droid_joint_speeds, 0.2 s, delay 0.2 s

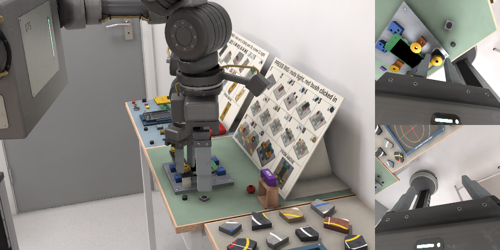R joints -37 141 31 109 -58 29 148, 487 -385 342, 0 0 -100, 0 -100 0, 110. L joints 89 17 -116 109 -64 -8 -37, 432 125 76, -3 -2 -100, -62 -79 3, 34. Torso joints 818. Base. Camera 495 -1078 699, -4 92 -39, 100 2 -5

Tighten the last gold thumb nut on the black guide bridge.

[-0.03, -0.01, 0.00, 0.01, 0.02, -0.04, 0.01, 0.00, -0.11, 0.03, 0.12, -0.08, -0.08, 0.01, 1.95, 0.69, 0.015, 0.000, 0.000, 0.00]
